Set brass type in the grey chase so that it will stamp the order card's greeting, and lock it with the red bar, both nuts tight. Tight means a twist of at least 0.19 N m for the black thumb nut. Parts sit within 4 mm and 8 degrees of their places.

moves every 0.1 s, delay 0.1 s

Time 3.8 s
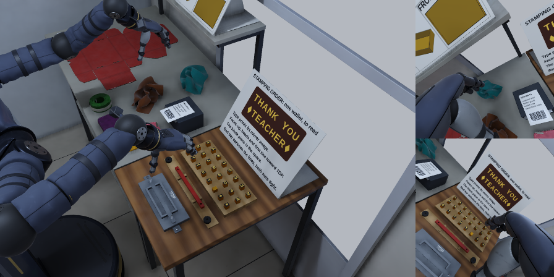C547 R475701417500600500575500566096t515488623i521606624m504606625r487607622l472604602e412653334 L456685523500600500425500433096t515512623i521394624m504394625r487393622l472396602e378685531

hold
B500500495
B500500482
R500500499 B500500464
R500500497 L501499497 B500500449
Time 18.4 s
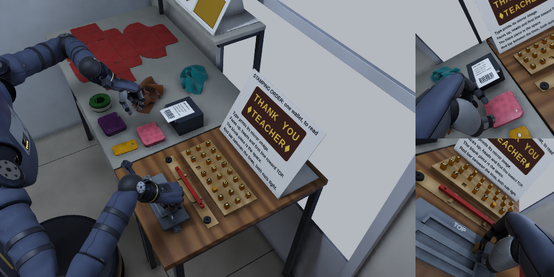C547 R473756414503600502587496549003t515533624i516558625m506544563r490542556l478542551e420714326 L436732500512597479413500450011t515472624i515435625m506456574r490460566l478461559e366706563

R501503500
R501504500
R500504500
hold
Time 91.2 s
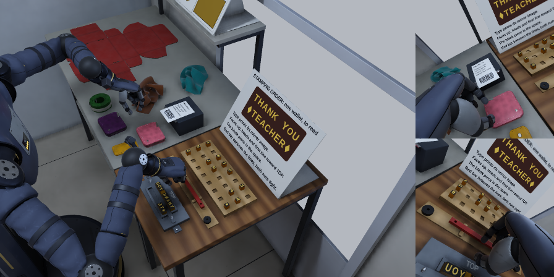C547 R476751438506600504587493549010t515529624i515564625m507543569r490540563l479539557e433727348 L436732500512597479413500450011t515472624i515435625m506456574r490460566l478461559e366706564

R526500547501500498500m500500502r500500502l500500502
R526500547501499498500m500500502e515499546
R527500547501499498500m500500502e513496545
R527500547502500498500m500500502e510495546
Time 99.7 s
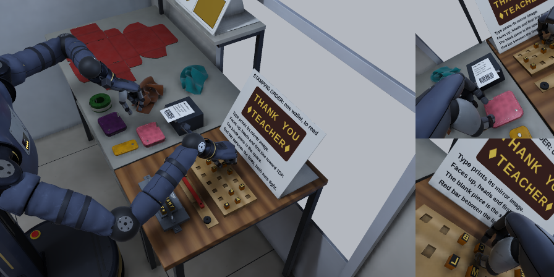C547 R517758460511599506586487549010t515529624i515565626m506543574r490540566l479539559e444727380 L436732500512597479413500450011t515472624i515435625m506456574r490460566l478461559e366706564

hold
Rt500504500i500494500
hold
Rt500504500i501494500
Rt500504500i501493499
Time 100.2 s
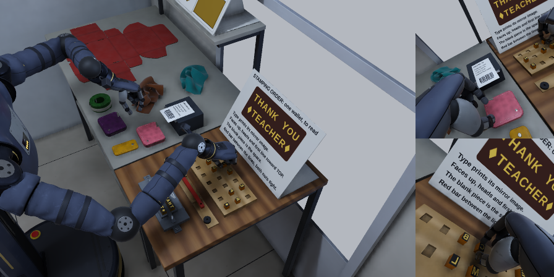C547 R517759460511599507586487549005t515532624i515560626m506543574r490540566l479539559e444727380 L436732500512597479413500450011t515472624i515435625m506456574r490460566l478461559e366706564

Rt501501500i501496499
Rt501506498i501492497m500500499r500500499l500500499
Rt501511497i502489496m500500497r500500497l501500497
Rt501513496i502489496
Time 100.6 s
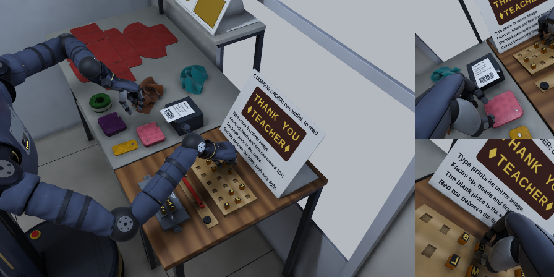C547 R517759460511599507586487549004t515532624i516558625m506543573r490540566l479539559e444727380 L436732500512597479413500450011t515472624i515435625m506456574r490460566l478461559e366706564

R500494500t501513496i502489496m500500497r500500497
R499485500m500500497r500500497l501500497e504492498
R492478495m500500497e503491490
R480476486m500500497r500500497e499496478
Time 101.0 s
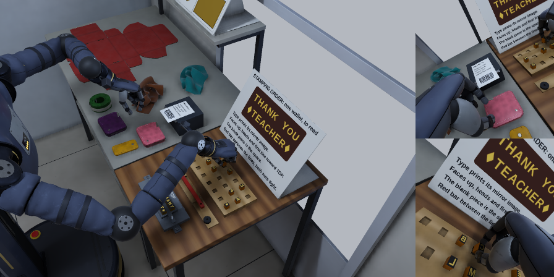C547 R517754459511599507586487549003t515533624i516558625m506544569r490540562l479539555e445726380 L436732500512597479413500450011t515472624i515435625m506456574r490460566l478461559e366706564

R467482479m500500497r500500497l500500498e494501468
R458492473
R454498470m500500497r500501497l500501498
R453500470
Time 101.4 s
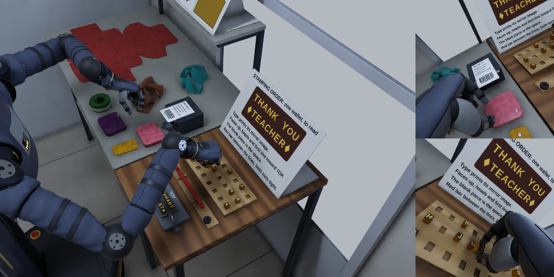C547 R501748450512599507586486549003t515533624i516558625m506544566r490540559l479539553e442726367 L436732500512597479413500450011t515472624i515435625m506456574r490460566l478461559e366706564

R454500470
R454500470m500501498r499501499l500501499
R453500470e480491460
R453500470
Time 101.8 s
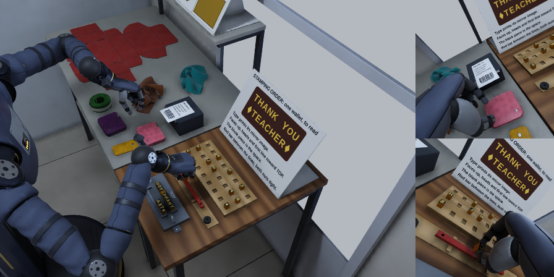C547 R481748436512599507586486549003t515533624i516558625m507544564r490541557l479540551e433727348 L436732500512597479413500450011t515472624i515435625m506456574r490460566l478461559e366706564

R455503471t502512496r500502499l500501500
R460506473
R472511479
R487516488
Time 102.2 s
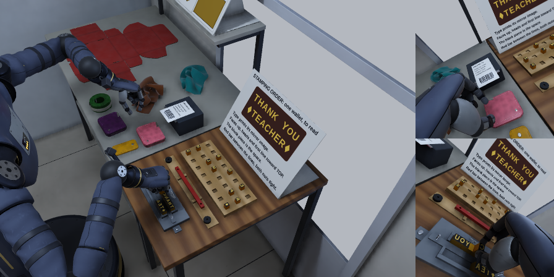C547 R462750424512599507586487549003t515533624i516558625m507545563r490543556l478542551e423721332 L436732500512597479413500450011t515472624i515435625m506456574r490460566l478461559e366706564

R497514495
R500507498
hold
hold
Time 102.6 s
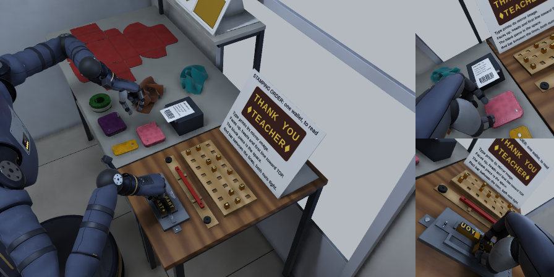C547 R461755422511599507586487549003t515533624i516558625m507545563r490543556l478542551e419719327 L436732500512597479413500450011t515472624i515435625m506456574r490460566l478461559e366706564

R500502500499501502500
R501504499498502503500
R501504499498502502500
R500503499499501501500
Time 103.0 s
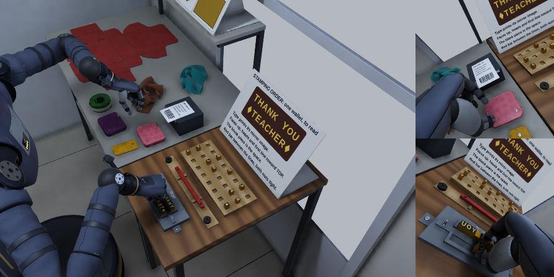C547 R461756422508600505587490548003t515533624i516558625m507545563r490543556l478542551e420720328 L436732500512597479413500450011t515472624i515435625m506456574r490460566l478461559e366706564

R499503499
R499504499
hold
R500501500
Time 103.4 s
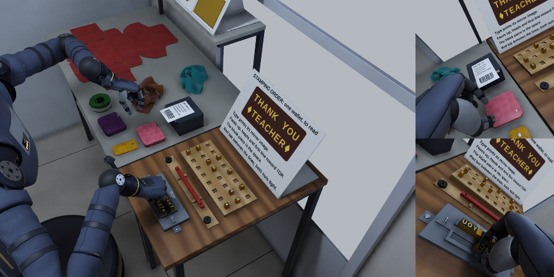C547 R461757421508600504587491548003t515533624i516558625m507545563r490543556l478542551e420721328 L436732500512597479413500450011t515472624i515435625m506456574r490460566l478461559e366706564

hold
hold
R499500500t501509497i501491497
Rt500503499i500497499
Rt500499500i500501500
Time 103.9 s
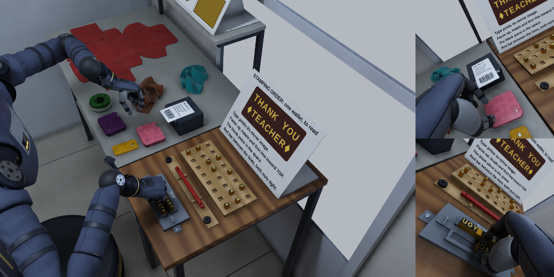C547 R461758421508600504587491548003t515533624i516558625m507545563r490543556l478542551e420721328 L436732500512597479413500450011t515472624i515435625m506456574r490460566l478461559e366706564

R499499500t500498500i500502500
R499496500t500497500i500503500
R501492501t500497500
R504486506
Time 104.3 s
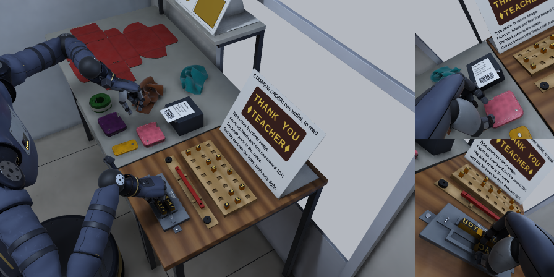C547 R460757421508600504587491548007t515531624i516560626m507545563r490543556l478542551e420721328 L436732500512597479413500450011t515472624i515435625m506456574r490460566l478461559e366706564

R508483513t501500500i499503500m500500502r500499502l500499501
R515487527t500501500m500498504r500498504l500499503
R522494539m500499507r500499503
R526498546501499499500t500500501m500500504r500499506l501498506e526517548
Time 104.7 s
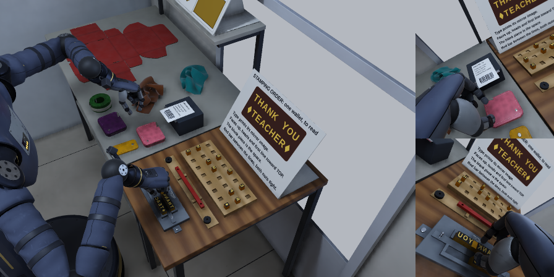C547 R464751428508600504588491548010t515529624i515564626m507544565r490542558l478541552e426724336 L436732500512597479413500450011t515472624i515435625m506456574r490460566l478461559e366706564

R527499547m500500502r500499505l500500503
R526500547501499498500m500500502r500500504l500500503
R526500547r500500502l500500502
R527500547501500498500r500500502l500500502
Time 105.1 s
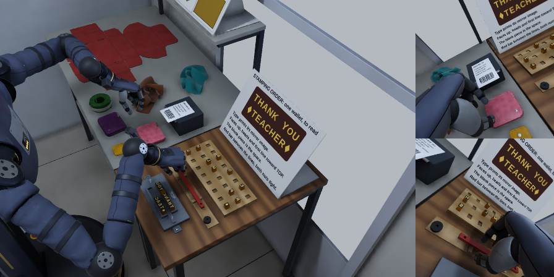C547 R476750448509599505587490549010t515529625i515565626m507543569r490541564l478540557e436730358 L436732500512597479413500450011t515472624i515435625m506456574r490460566l478461559e366706564

R527500547501500498500m500500502
R526501546m500500502l501500501
R524503542501499498500
R518508532m499500502
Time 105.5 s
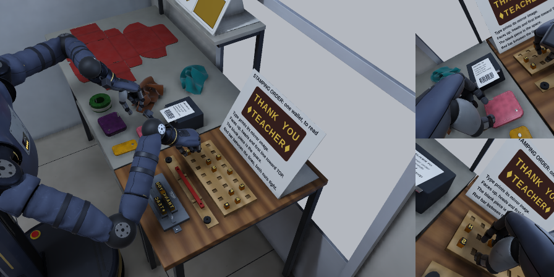C547 R488751469510599506586489549010t515529625i515565626m507543572r490541566l478540559e442731380 L436732500512597479413500450011t515472624i515435625m506456574r490460566l478461559e366706564

R512513521m499500502
R507514509e499502506
R502513502
R501510499
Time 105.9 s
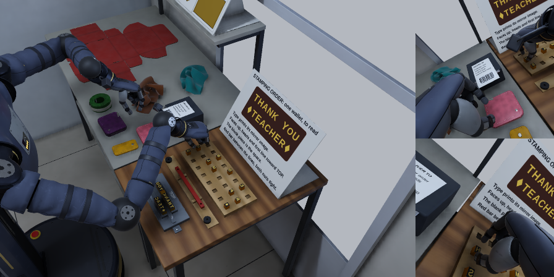C547 R494755479511599506586488550009t515529625i515565626m506543574r490541566l479540559e443730389 L436732500512597479413500450011t515472624i515435625m506456574r490460566l478461559e366706564

R500507499
R500504499
hold
hold
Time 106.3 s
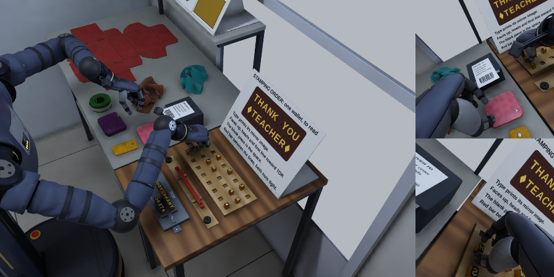C547 R494758479511599506586487550009t515529625i515565626m506543574r490541566l479540559e442732389 L436732500512597479413500450011t515472624i515435625m506456574r490460566l478461559e366706564

hold
Rt500506500i501494500
hold
Rt500507500i501494500
Rt500501499i500496500
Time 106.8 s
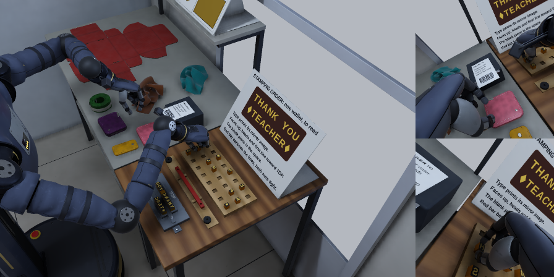C547 R494759479511599506586487550004t515533625i516560626m506543574r490541566l479540559e442732389 L436732500512597479413500450011t515472624i515435625m506456574r490460566l478461559e366706564

Rt500507498i500495498
R500500501t501511496i501490496m500500497r500500498l500500498
Rt501515495i502488495r500500497
Rl501500497
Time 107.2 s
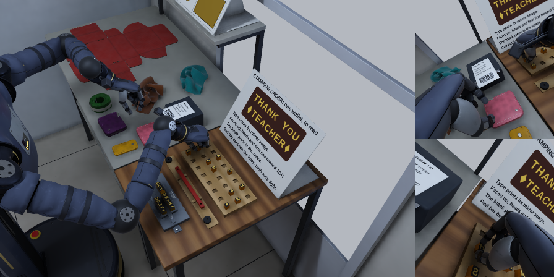C547 R494759479511599506586487550003t515533625i516559625m506543573r490541565l479540558e442732389 L436732500512597479413500450011t515472624i515435625m506456574r490460566l478461559e366706564

R500495500m500500497r500500497
R500486499m500500497r500500497l501500498
R495479492l500500498
R488476482m500500497r500500497l500500498
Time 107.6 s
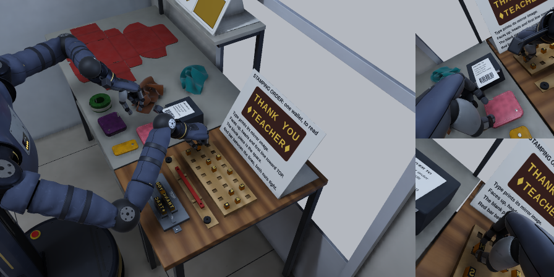C547 R494755479511599506586487550002t515534624i516559625m506544569r490540561l479540556e443731389 L436732500512597479413500450011t515472624i515435625m506456574r490460566l478461559e366706564

R481481470
R475491461i502488496m500500497r500501497l500501498
R471498456e491503454
R470500455m500500497l500501498e489501452
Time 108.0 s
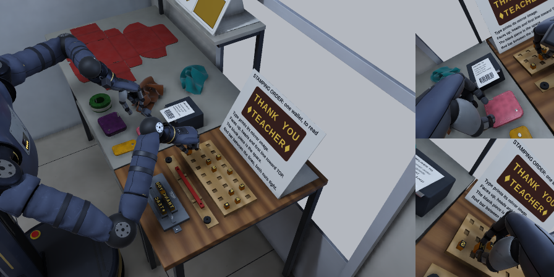C547 R484748465512599507586486549002t515534624i516559625m506544566r490541558l479540553e442731377 L436732500512597479413500450011t515472624i515435625m506456574r490460566l478461559e366706564

R471501455r499501498e486499453
R470501455
R470500455m500501498l500501499
R470500455
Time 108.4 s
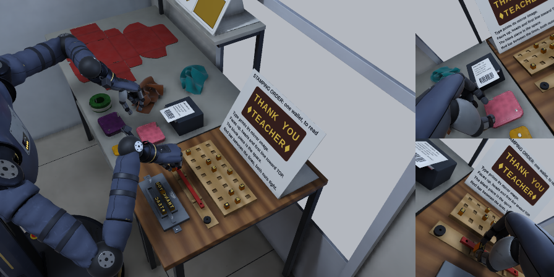C547 R471748445512599507586486549002t515534624i516559625m506544564r490542556l479541552e436730356 L436732500512597479413500450011t515472624i515435625m506456574r490460566l478461559e366706564

R472503457t502513496r500502499
R476507461
R484512471
R493515485
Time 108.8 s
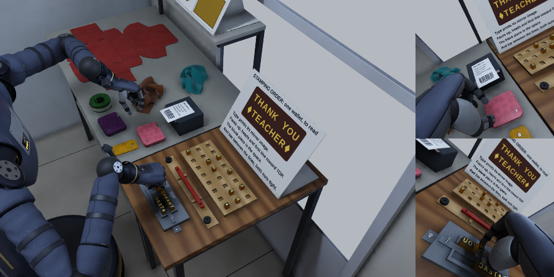C547 R460750427512599507586486550003t515534624i516559625m506545563r490543556l478542551e425724335 L436732500512597479413500450011t515472624i515435625m506456574r490460566l478461559e366706564

R499513495
R501507499
hold
hold
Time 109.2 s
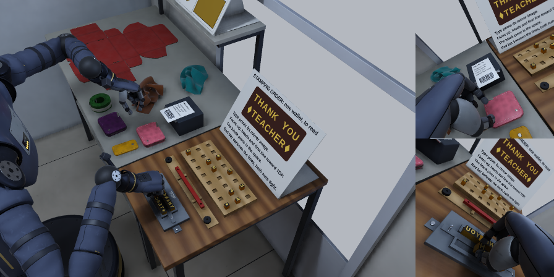C547 R459755425511599506586487550003t515534624i516559625m506545563r490543556l478542551e420723330 L436732500512597479413500450011t515472624i515435625m506456574r490460566l478461559e366706564

hold
R499502499500501501500
R499504498500501502500
R499504498
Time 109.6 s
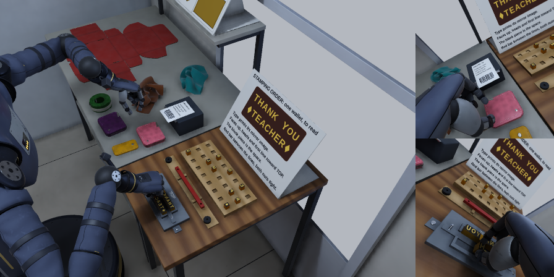C547 R459755425510599506586488549003t515534624i516559625m506545563r490543556l478542551e420723330 L436732500512597479413500450011t515472624i515435625m506456574r490460566l478461559e366706564

R499503498
R499504499
R499504500
hold
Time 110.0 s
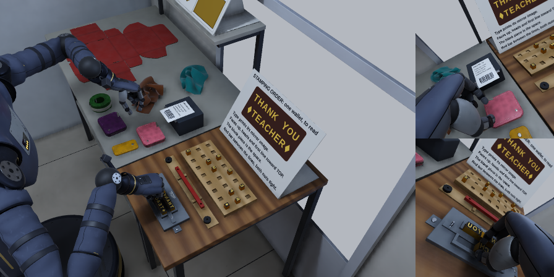C547 R459757424510599506586488549003t515534624i516559625m506545563r490543556l478542551e420723329 L436732500512597479413500450011t515472624i515435625m506456574r490460566l478461559e366706564

hold
R500500499
hold
Rt501509497i501491497
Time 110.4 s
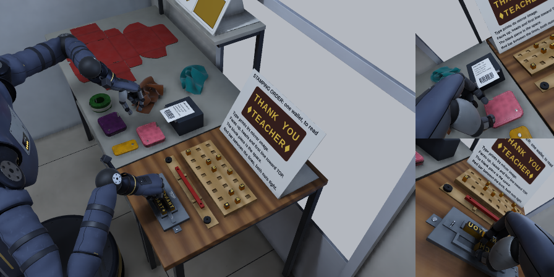C547 R459757424510599506586488549003t515534624i516559625m506545563r490543556l478542551e419723329 L436732500512597479413500450011t515472624i515435625m506456574r490460566l478461559e366706564

R499500500t500503499i500497499
Rt500499500i500501500
Rt500498500i500502500
R499499499t500497500i500503500
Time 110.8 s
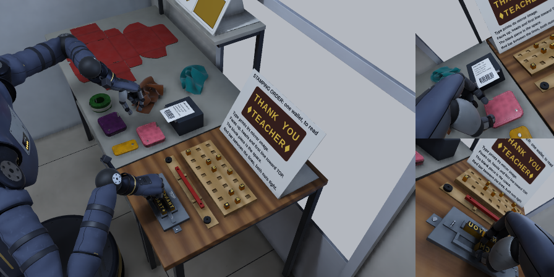C547 R458757424510599506586488549005t515533624i515561626m506545563r490543556l478542551e419723329 L436732500512597479413500450011t515472624i515435625m506456574r490460566l478461559e366706564

R500496500t500497500i500503500
R501493500501501500500t500497500
R506487501
R513483502500500500500m500500502r500499502l500500502
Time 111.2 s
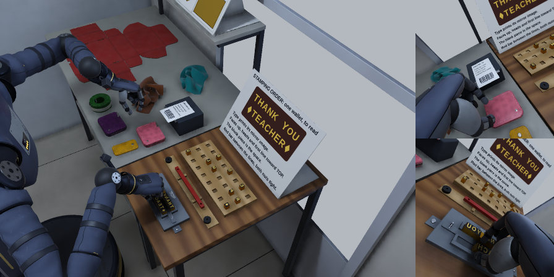C547 R459755424510599507587488548010t515530624i516564626m506545563r490543556l478542551e420722329 L436732500512597479413500450011t515472624i515435625m506456574r490460566l478461559e366706564

R528487505m500499507r500498506l500499504
R542494507m500499505r500498504e515501515
R548498508m500498506r500498506l501498506
R550499508m500498504r500499505
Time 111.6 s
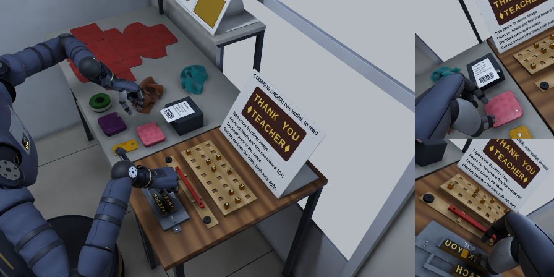C547 R473751426509599507587488548010t515529624i516565626m506544568r490541560l478541555e425722334 L436732500512597479413500450011t515472624i515435625m506456574r490460566l478461559e366706564

R551499508500499499500m500499504r500499505
R551500508r500500502
R551500508m500501502r500500501l500499501
R551500508r500500501
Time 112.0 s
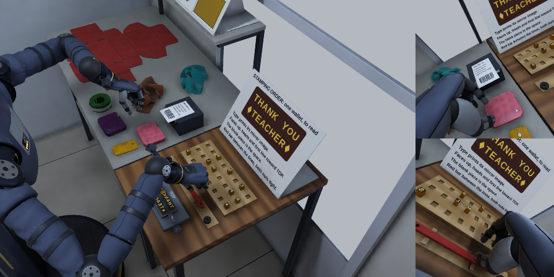C547 R495751430509599507586489549009t515529624i516565626m506542572r490540565l479540559e432724344 L436732500512597479413500450011t515472624i515435625m506456574r490460566l478461559e366706564

R551500508500500498500m500501502
R550501507
R548501507
R545503507
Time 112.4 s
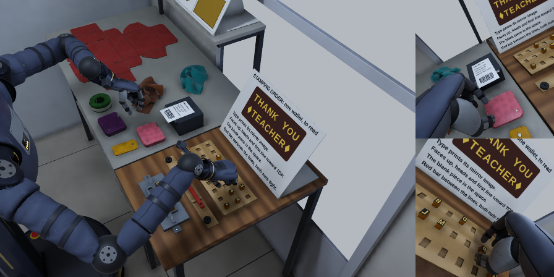C547 R518751433510599507586488549009t515529624i516565626m506543574r490540566l478539559e440724357 L436732500512597479413500450011t515472624i515435625m506456574r490460566l478461559e366706564

R534508505
R522513503
R511514501
R503513500
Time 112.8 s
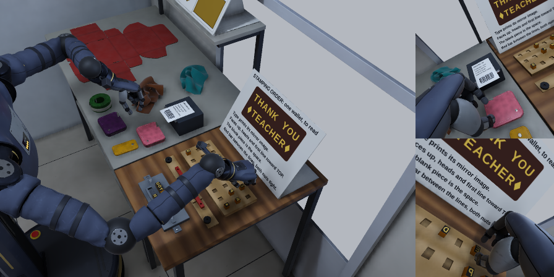C547 R531754435510599507586488549009t515529624i516565626m506543574r490540566l478539559e444722369 L436732500512597479413500450011t515472624i515435625m506456574r490460566l478461559e366706564

R500511500
R500507500
R500503500
hold
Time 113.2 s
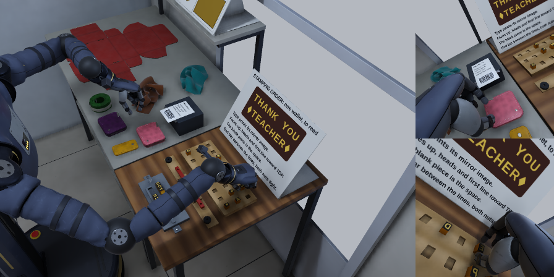C547 R532758435511599507586487549009t515529624i516565626m506543574r490540566l478539559e444724370 L436732500512597479413500450011t515472624i515435625m506456574r490460566l478461559e366706564

hold
R499500500t500504500i500495500
Rt500505500i500494500
Ri500494500
Rt500499500i500494500
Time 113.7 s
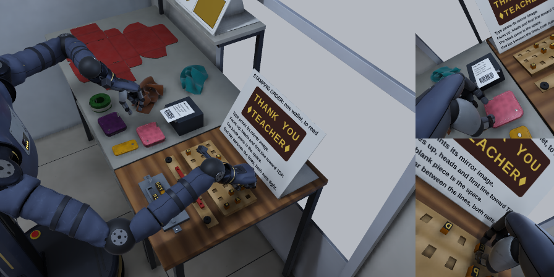C547 R531758435511599507586487549005t515532625i516560626m506543574r490540566l478539559e444724370 L436732500512597479413500450011t515472624i515435625m506456574r490460566l478461559e366706564

Rt500503499i500496499
Rt501508498i502492497m500500499r500500498l501501499
R500501500t501514496i502490496m500500497r500500497l501500497
Rt501514496i502489496
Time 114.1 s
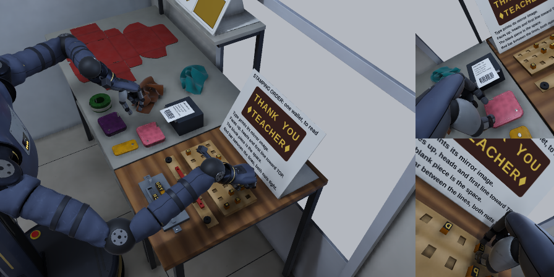C547 R531759435511599507586487549004t515532624i516558626m506543574r490540565l479539559e444724370 L436732500512597479413500450011t515472624i515435625m506456574r490460566l478461559e366706564

R500499500t501514496m500500497r500500497l501500497
R500491500m500500497r500500497l501500497e502494497
R497482500m500500497
R486476498t502512496i502488496m500500497r500500497l500500498
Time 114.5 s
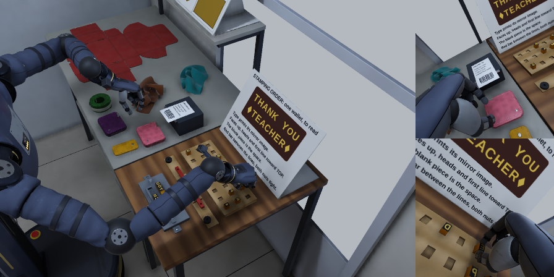C547 R531756435511599506586487549003t515533624i516558626m506543570r490540561l479539555e444723369 L436732500512597479413500450011t515472624i515435625m506456574r490460566l478461559e366706564

R472477498
R459485496t502513496m500500497r500501497l500501498
R451494495
R448500495
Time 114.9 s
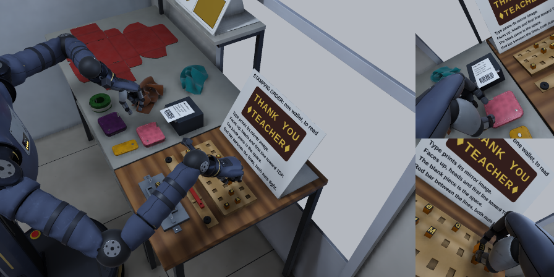C547 R517748434512599507586487549003t515533624i516558626m506544567r490540559l479540553e442722360 L436732500512597479413500450011t515472624i515435625m506456574r490460566l478461559e366706564

R447501496m500500497r500501498l500501499
R447500496
R447500495e485497475
R447500495m500501499r499501499l500501499
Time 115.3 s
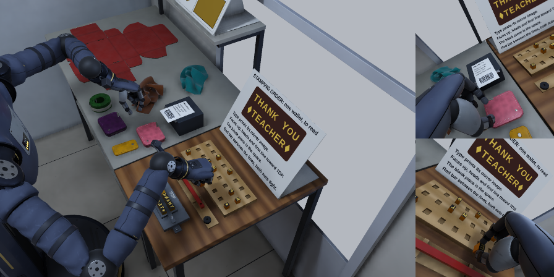C547 R497748432512599507586486549003t515533624i517558626m507544564r490541557l479541552e434725348 L436732500512597479413500450011t515472624i515435625m506456574r490460566l478461559e366706564

R447500495
R447500496
R448501496
R453505495
